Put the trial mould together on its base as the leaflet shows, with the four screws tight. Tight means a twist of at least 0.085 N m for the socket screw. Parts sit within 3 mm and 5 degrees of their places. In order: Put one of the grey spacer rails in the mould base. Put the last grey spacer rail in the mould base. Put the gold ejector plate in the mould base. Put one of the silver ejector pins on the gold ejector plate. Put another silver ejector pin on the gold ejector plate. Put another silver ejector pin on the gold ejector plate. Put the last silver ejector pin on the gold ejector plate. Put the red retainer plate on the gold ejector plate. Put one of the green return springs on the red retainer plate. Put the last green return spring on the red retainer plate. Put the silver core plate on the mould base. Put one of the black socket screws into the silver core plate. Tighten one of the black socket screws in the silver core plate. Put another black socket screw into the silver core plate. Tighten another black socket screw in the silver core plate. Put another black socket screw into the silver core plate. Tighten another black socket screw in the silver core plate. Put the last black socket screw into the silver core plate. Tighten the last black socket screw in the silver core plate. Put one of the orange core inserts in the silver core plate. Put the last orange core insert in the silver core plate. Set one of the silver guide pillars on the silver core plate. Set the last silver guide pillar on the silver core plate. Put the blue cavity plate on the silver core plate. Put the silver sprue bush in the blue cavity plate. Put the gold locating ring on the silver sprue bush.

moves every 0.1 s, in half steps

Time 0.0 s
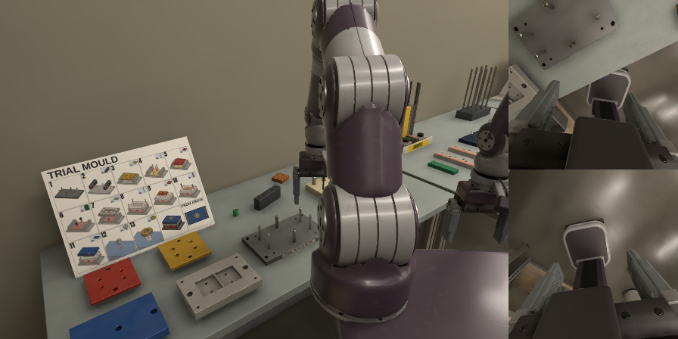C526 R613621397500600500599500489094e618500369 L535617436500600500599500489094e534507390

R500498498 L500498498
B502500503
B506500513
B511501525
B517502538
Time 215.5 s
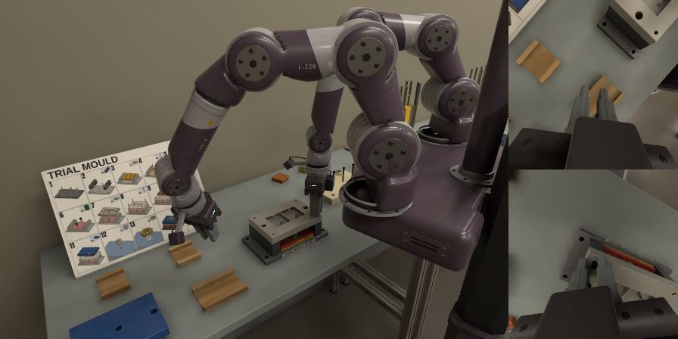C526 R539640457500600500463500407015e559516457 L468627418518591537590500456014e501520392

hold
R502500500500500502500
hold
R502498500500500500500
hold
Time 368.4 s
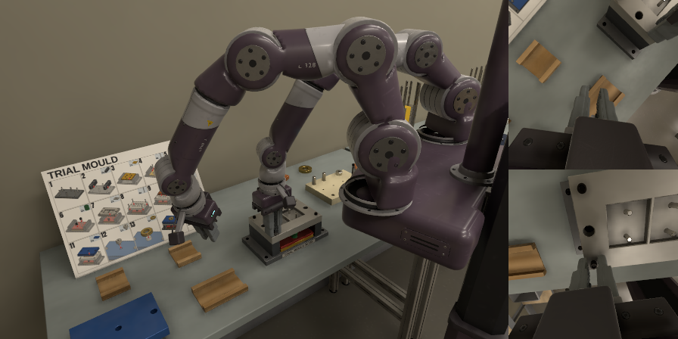C526 R506640436500600500575500566015e549528443 L468627418518591537590500456014e501520392

R502498500500388500500
R502498500500388500500
R502498500500388500500
R504498501500388500500
R504498499500390500500
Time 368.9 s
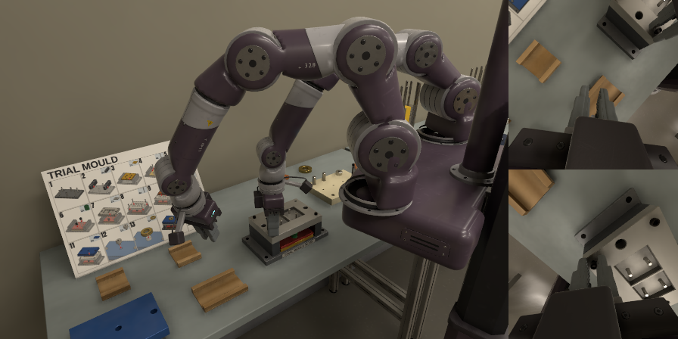C526 R506640436500600500483500599015e549528443 L468627418518591537590500456014e501520392

R504498499500388500500
R502500500502388500500
R502500500502390502500
R502498500500388500500
R504496501500388500500
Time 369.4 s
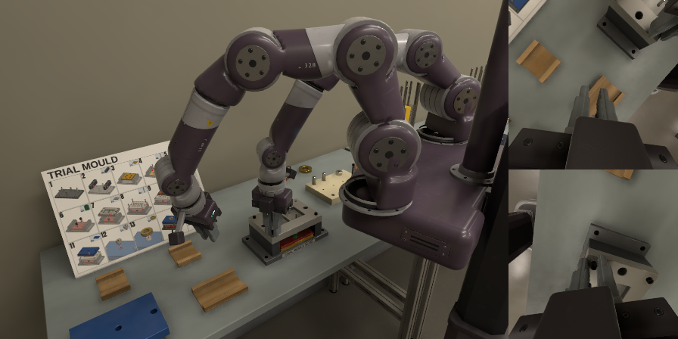C526 R506640436500600500407500536015e549528443 L468627418518591537590500456014e501520392

R504498501500388500500
R504498501500390500500
R502498500500388500500
R502498498500388502500
R502498498500390502500
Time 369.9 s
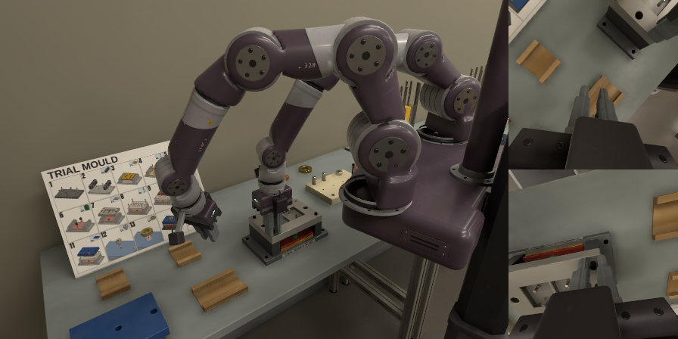C526 R506640436500600500420500440015e549528443 L468627418518591537590500456014e501520392

R504498501500388500500
R502498500500388500500
R502500500500396500500
R502498500500434502500
R504498501
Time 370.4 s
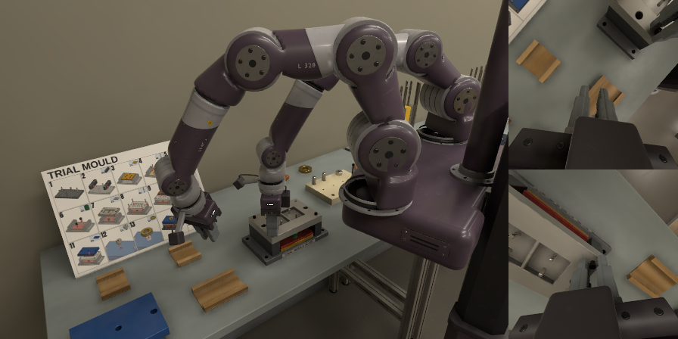C526 R506640436500600500488500401015e549528443 L468627418518591537590500456014e501520392

R504498501500496500500
hold
hold
R502498498500502500493
hold
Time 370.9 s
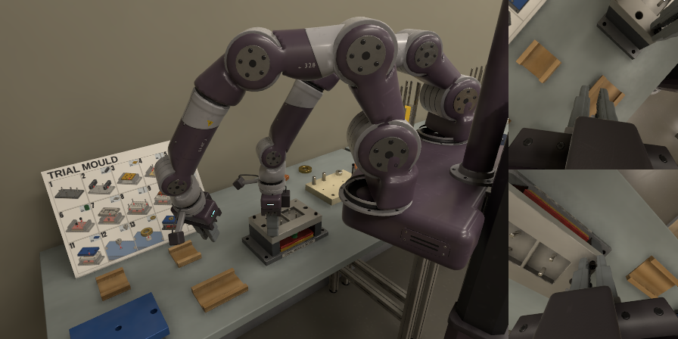C526 R506640436500600500488500401013e549528443 L468627418518591537590500456014e501520392

hold
hold
R502498498500506502500
R502498498500544502500
R502498498500586500500
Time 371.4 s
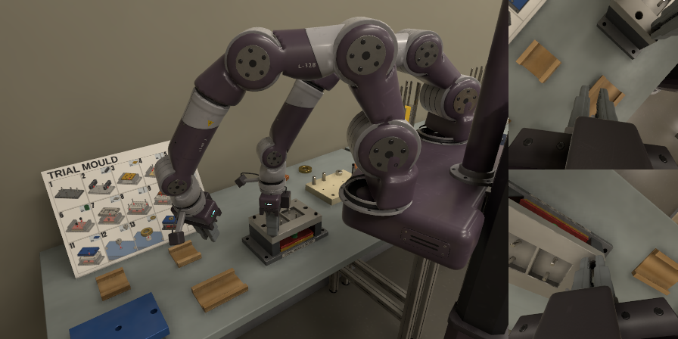C526 R506640436500600500467500405009e550528443 L468627418518591537590500456014e501520392

R502498498500608500500
R502498498500612500500
R502498498498612502500
R502498498498614502500
R504498499500616500500
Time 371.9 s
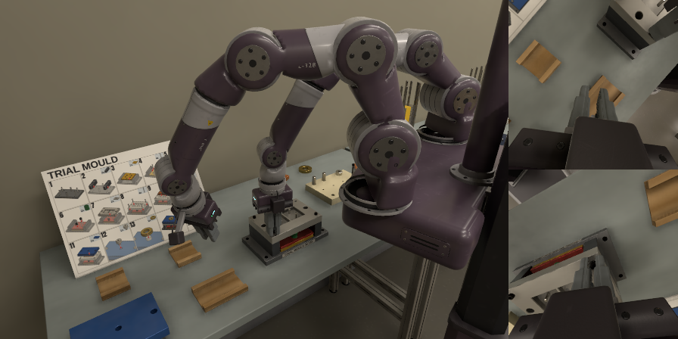C526 R506640436499600500402499478009e550528443 L468627418518591537590500456014e501520392

R504498499500612500500
R504498499500612500500
R504498499498612500500
R504498499498612500500
R504498499498610500500
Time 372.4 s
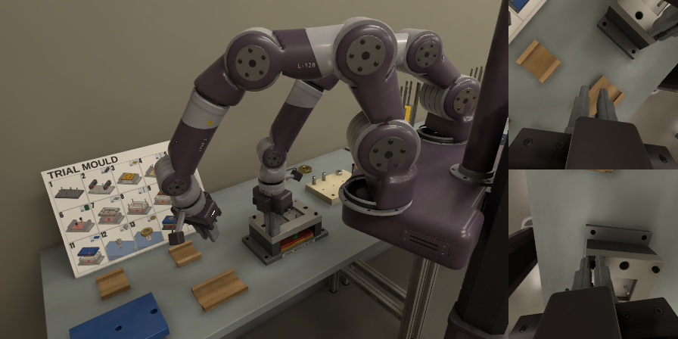C526 R506640436499600500424500565009e550528443 L468627418518591537590500456014e501520392

R504498499500610500500
R504498499500612500500
R504498499498612500500
R505498497498612500500
R504498499498612500500
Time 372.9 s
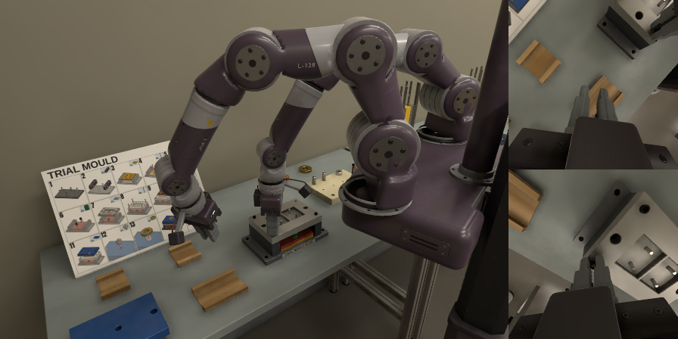C526 R506640436500600500525500597009e550528443 L468627418518591537590500456014e501520392

R504498499498612500500
R504498499498612500500
R504498499500612500500
R502498498500610500500
R502498498498610500500
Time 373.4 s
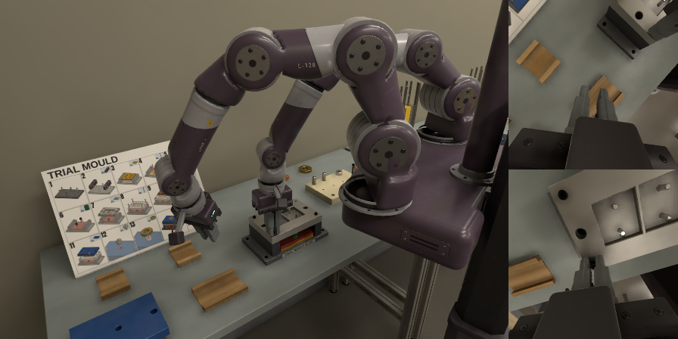C526 R506640436500600500595500530009e549528443 L468627418518591537590500456014e501520392

R502498498498612502500
R502498498500614500500
R502498498500612500500
R503498496500610502500
R503498496500612502500
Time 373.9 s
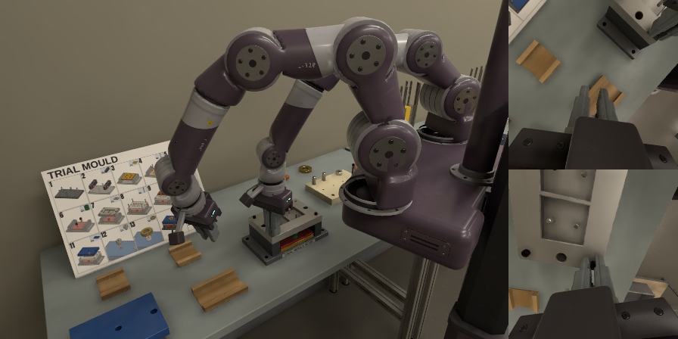C526 R506640436500600500581500442009e549528443 L468627418518591537590500456014e501520392

R503498496498604500506
R503498496498566500500
R504498499500526502500
R504498501
R502498500500492500500
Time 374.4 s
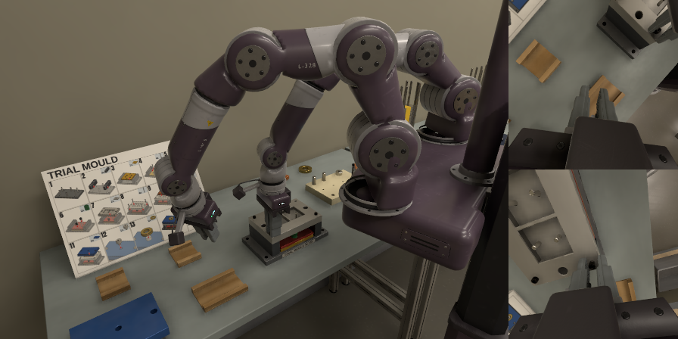C526 R507640436499600500543500410015e550528443 L468627418518591537590500456014e501520392

R502498500500452500500
R502498500500412500500
R502498500500394500500
R502498500500390500500
R504498501500388500500
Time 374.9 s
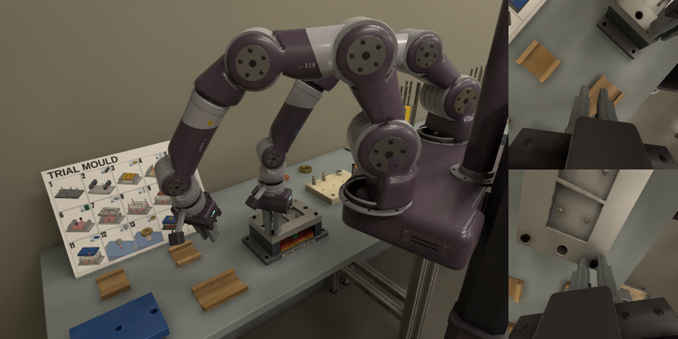C526 R506640436500600500596500471015e549528443 L468627418518591537590500456014e501520392

R504498501500388500500
R502498500500388500500
R502498500500388500500
R504498501500388500500
R504498501500388500500
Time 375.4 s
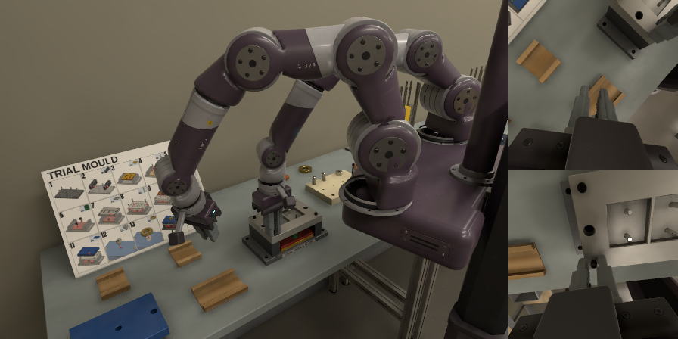C526 R506640436500600500575500566015e549528443 L468627418518591537590500456014e501520392

R502498500500388500500
R502498500500388500500
R504498501500388500500
R504498501500390500500
R502498500500388500500
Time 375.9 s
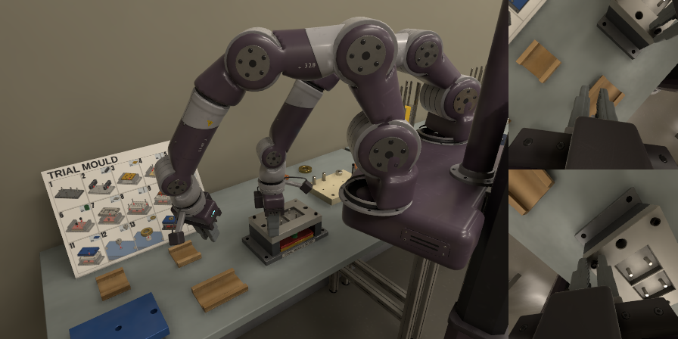C526 R506640436500600500483500599015e550528443 L468627418518591537590500456014e501520392

R502498500500388500500
R502498500500388502500
R502498500500390502500
R502498500502390500500
R504498501502388500500
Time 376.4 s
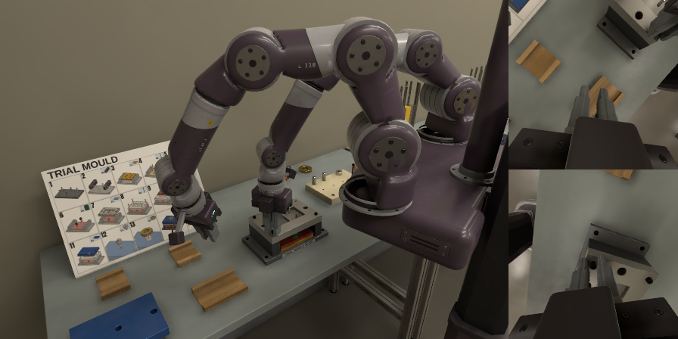C526 R506640436500600500407500537015e549528443 L468627418518591537590500456014e501520392

R504498501500388500500
R502498500500386500500
R502498500500386500500
R504498501500388502500
R504498501500390502500
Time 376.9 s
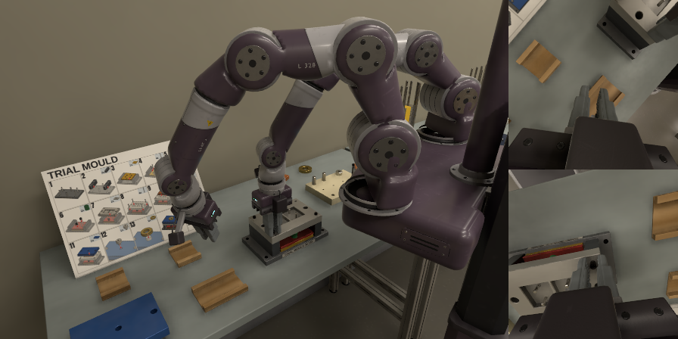C526 R506640436500600500420500440015e550528443 L468627418518591537590500456014e501520392

R504498501500388500500
R502498500500388500500
R502498500500396500500
R502498500500436502500
R504498499500476502500
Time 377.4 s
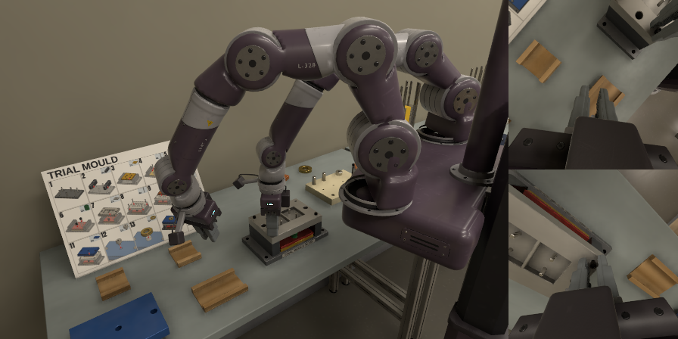C526 R506640436500600500488500401015e550528443 L468627418518591537590500456014e501520392

hold
R502498500500500500500
R502500500
R502500500500500500493
hold
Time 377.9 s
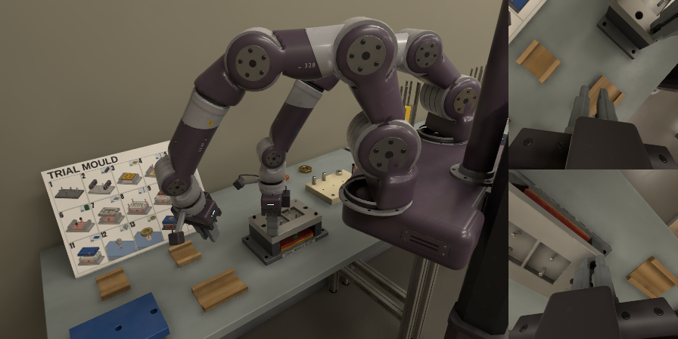C526 R506640436500600500489500401009e550528443 L468627418518591537590500456014e501520392

hold
hold
R502496498500508500500
R502496498500546500500
R502496498500586500500
R502496498500608502500
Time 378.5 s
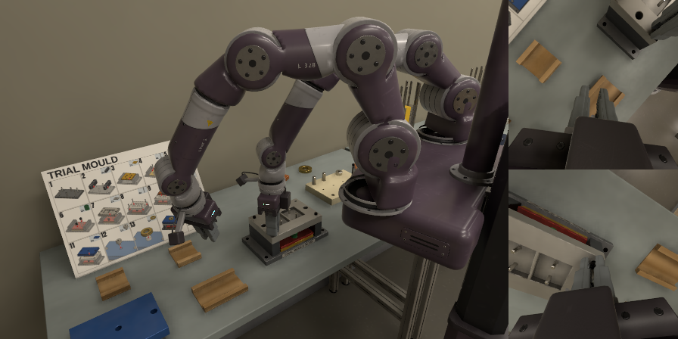C526 R506640436500600500458500409009e549528443 L468627418518591537590500456014e501520392

R502496498500612502500
R502496498500614500500
R502496498500614500500
R504498499500614500500
R504498499498612500500
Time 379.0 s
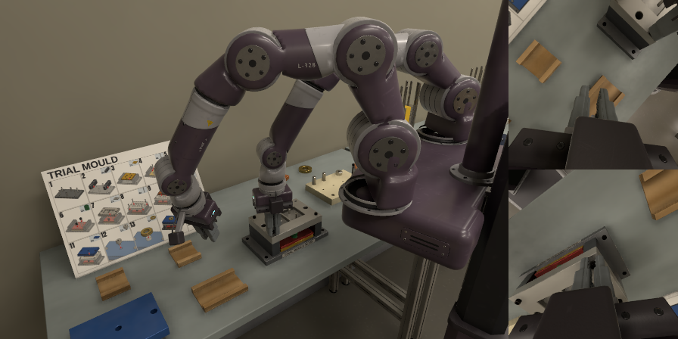C526 R506640436500600501401500488009e550528443 L468627418518591537590500456014e501520392

R504498499498612500500
R502498498500614500500
R504498499500612500500
R504498499500612500500
R504498499498612500500
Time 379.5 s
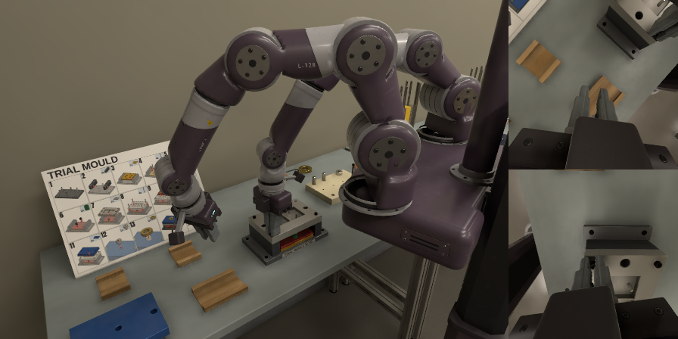C526 R506640436500600500439500579009e550528443 L468627418518591537590500456014e501520392

R502498498498610500500
R502498498500612500500
R502498498500612500500
R502498498500612502500
R504498499498610502500
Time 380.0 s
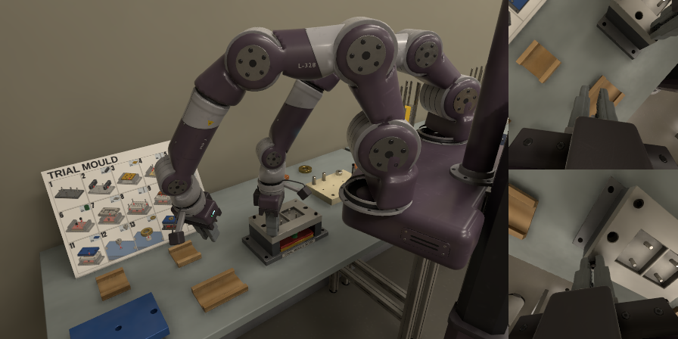C526 R506640436500600501535499594009e549528443 L468627418518591537590500456014e501520392

R504498499498612502500
R502498498498612500500
R502498498498612500500
R502498498500612500500
R502498498500610500500
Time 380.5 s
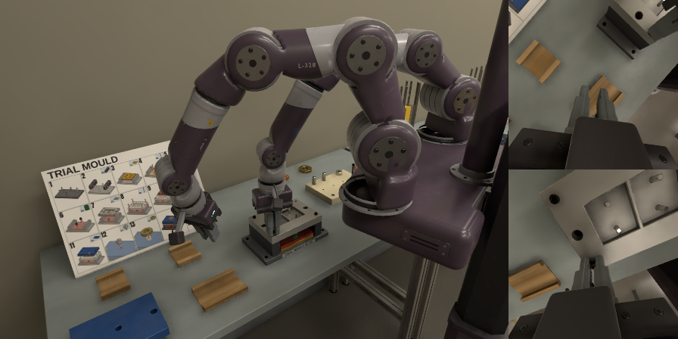C526 R506640436500600500598500519009e549528443 L468627418518591537590500456014e501520392

R502498498500610500500
R502498498498612502500
R502498498500612502500
R502498498500612502500
R502498498500604500506
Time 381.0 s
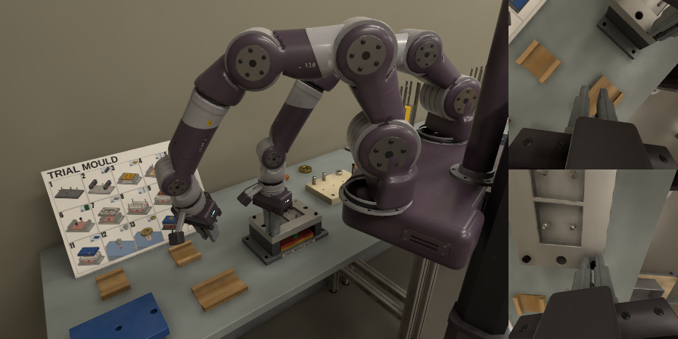C526 R506640436500600500568500427009e550528443 L468627418518591537590500456014e501520392

R502498498498568500500
hold
R504498501500504502500
R504498501500492500500
R502498500500454500500
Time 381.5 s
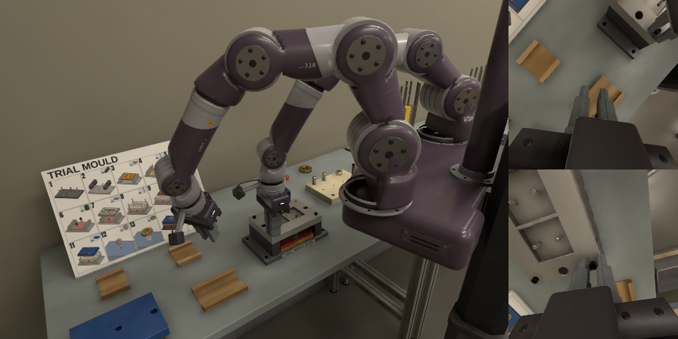C526 R507640436500600500545500411015e550528443 L468627418518591537590500456014e501520392

R502498500500414500500
R504498501500392502500
R504498501500388500500
R504498501502386500500
R502498500500388500500
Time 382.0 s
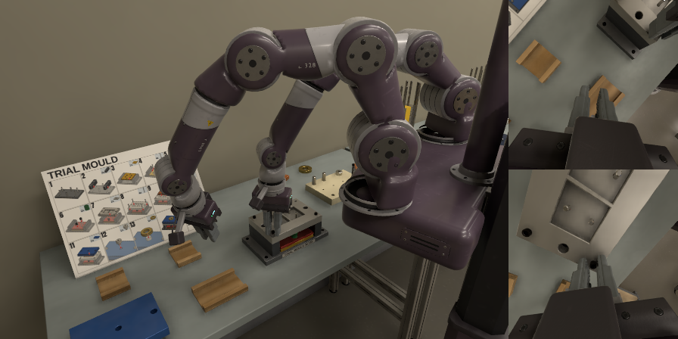C526 R507640436500600500596500471015e550528443 L468627418518591537590500456014e501520392

R502498498500390500500
R502498498500388500500
R502498500500388500500
R502498500500388500500
R504498501500388500500
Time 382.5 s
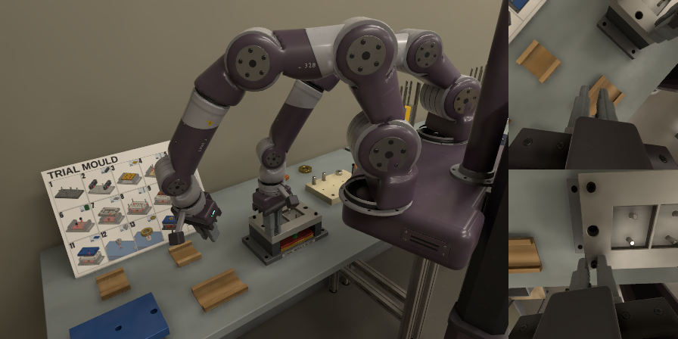C526 R506640436500600500575500566015e550528443 L468627418518591537590500456014e501520392

R504498501500388500500
R502498500500388500500
R502498500500388500500
R502498500500388500500
R502498500500390500500
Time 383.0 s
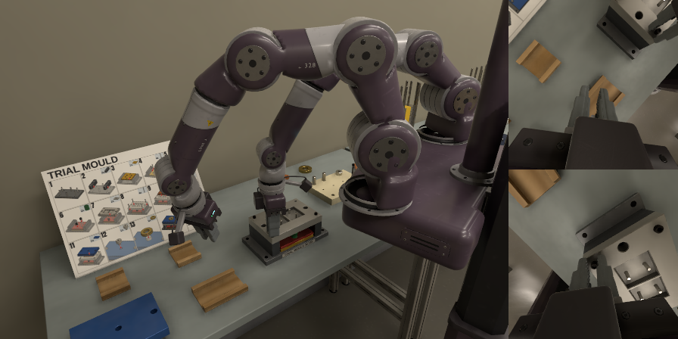C526 R506640436500600500472500596015e550528443 L468627418518591537590500456014e501520392

R504498501500390500500
R504498501500388502500
R502498500500388502500
R502498500502388500500
R502498500502390500500
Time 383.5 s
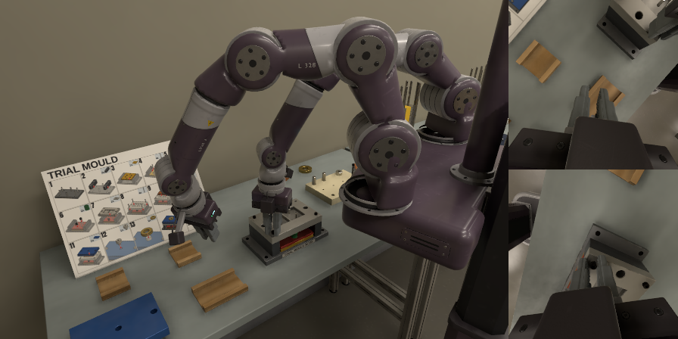C526 R506640436500600500404500527015e550528443 L468627418518591537590500456014e501520392

R502498498500388500500
R504498501500388500500
R504498501500388502500
R504498501500388502500
R504498501500390500500
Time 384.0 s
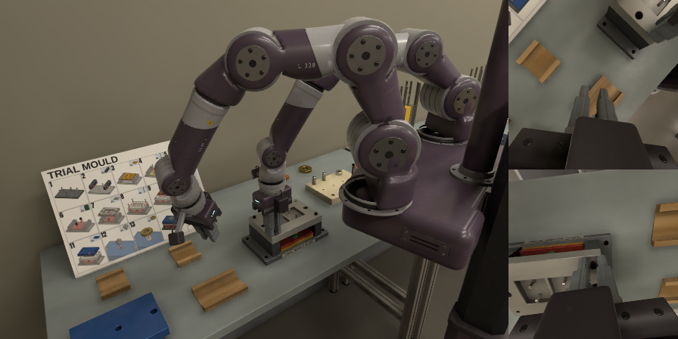C526 R506640436500600500421500439015e550528443 L468627418518591537590500456014e501520392

R504498501500390500500
R502498500500396500500
R502498500500432502500
hold
hold
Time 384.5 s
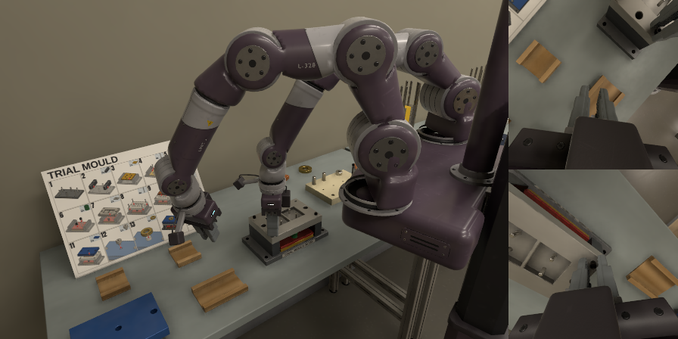C526 R506640436499600500489500401015e550528443 L468627418518591537590500456014e501520392

hold
R502498500500500500493
hold
hold
hold
R502500498500526500500
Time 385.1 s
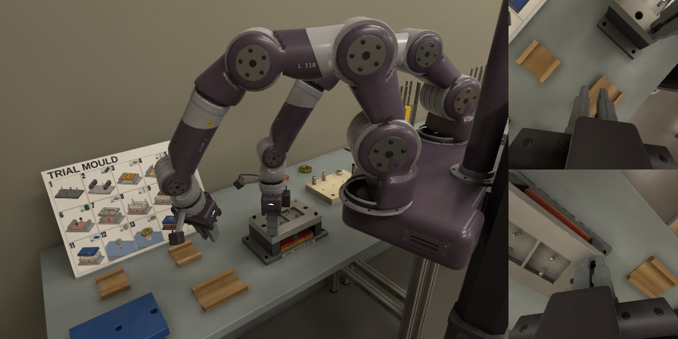C526 R506640436500600500489500401009e550528444 L468627418518591537590500456014e501520392

R502500498500568500500
R502500498500600500500
R502500498500610500500
R502500498500612500500
R502500498500614500500
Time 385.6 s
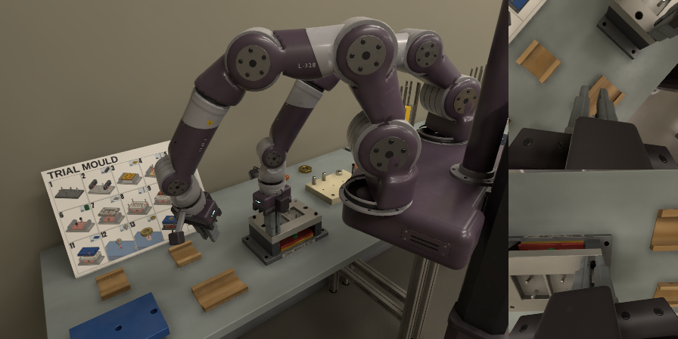C526 R506640436500600500419500441009e550528443 L468627418518591537590500456014e501520392

R502500498500612500500
R502500498500612500500
R502500498498612500500
R502500498498612502500
R502500498500612502500
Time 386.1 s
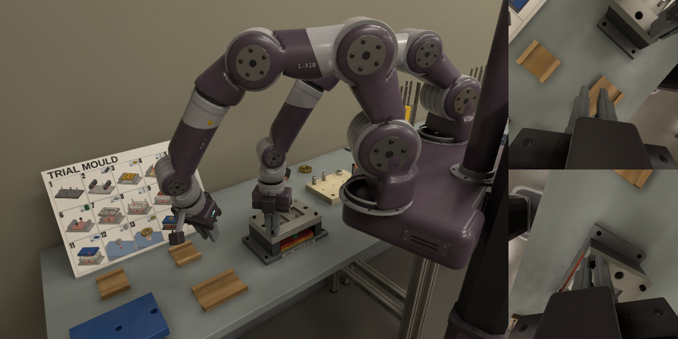C526 R506640436500600500408500538009e550528443 L468627418518591537590500456014e501520392

R502500498500612500500
R502500498498612500500
R502500498498612500500
R502500498498612500500
R502500498500612500500
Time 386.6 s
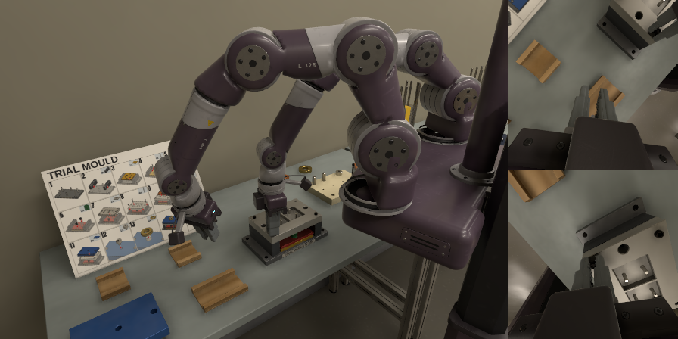C526 R506640436500600500485500599009e550528443 L468627418518591537590500456014e501520392

R504500499500612500500
R504500499498612500500
R504500499498612502500
R504500499500612502500
R504500499500612500500
